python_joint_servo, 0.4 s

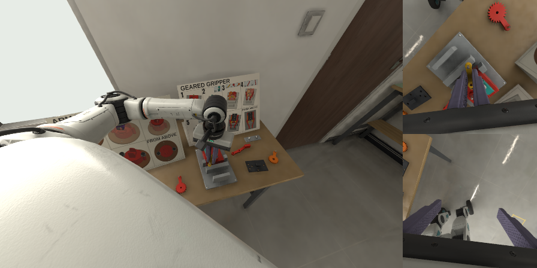R joints 97 72 -70 126 -71 110 -97, 327 -301 297, 0 0 -100, -42 -91 0, 128. L joints 60 43 -71 114 -110 96 79, 400 169 80, 0 -1 -100, -23 97 -1, 11. Torso joints 402. Base. Head 34 49. Camera 135 43 568, 55 37 -75, 55 -83 0
right.servo_j([1.698, 1.251, -1.224, 2.205, -1.248, 1.916, -1.686])
right.gripper.move(0.128)
left.servo_j([1.047, 0.749, -1.238, 1.988, -1.928, 1.670, 1.384])
left.gripper.move(0.011)
torso.move(0.402)
base.move(0.000, 0.000, 0.000)
head.move(0.586, 0.848)

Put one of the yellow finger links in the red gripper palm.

left.servo_j([1.033, 0.745, -1.248, 1.973, -1.947, 1.652, 1.373])
left.gripper.move(0.000)
head.move(0.584, 0.848)
